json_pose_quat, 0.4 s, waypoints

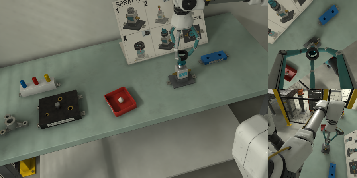R 587 -108 1001, 0 0 -100, -99 -12 0, 42, tips 0 -27 198, 24 14 199, -24 14 199. Base. Camera -157 396 1769, 64 -23 -73, -45 -88 -12
{"arm": {"position": [0.587, -0.108, 1.001], "rotation": [0.002, 0.749, -0.662, -0.001], "gripper": 0.042, "thumb": [0.000, -0.027, 0.198], "index": [0.024, 0.014, 0.199], "middle": [-0.024, 0.014, 0.199]}, "base": [0.000, 0.000, 0.000]}

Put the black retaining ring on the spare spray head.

{"arm": {"position": [0.587, -0.108, 0.996], "rotation": [0.000, 0.749, -0.662, 0.000], "gripper": 0.028, "thumb": [0.000, -0.010, 0.194], "index": [0.001, 0.000, 0.191], "middle": [0.000, 0.001, 0.191]}}
